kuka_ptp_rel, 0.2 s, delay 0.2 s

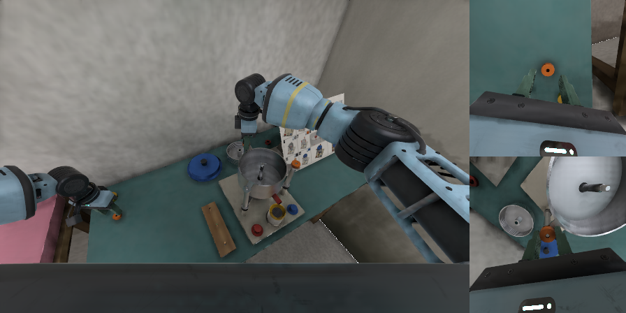R joints 103 7 -85 57 84 -90 -40, 591 -43 225, 0 1 -100, -100 0 0, 28. L joints 106 73 -124 99 83 -56 26, 393 471 53, 0 0 -100, 4 100 0, 46. Torso joints 475. Base. Camera 146 1 634, 67 0 -74, 0 -100 0

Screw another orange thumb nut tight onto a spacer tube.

R: PTP_REL {A1 0.03, A2 0.16, A3 -0.27, A4 0.12, A5 0.26, A6 0.47, A7 22.61}
R: GRIP(0.0)
L: PTP_REL {A1 -0.09, A2 -0.08, A3 -0.03, A4 -0.10, A5 0.04, A6 0.07, A7 -0.03}
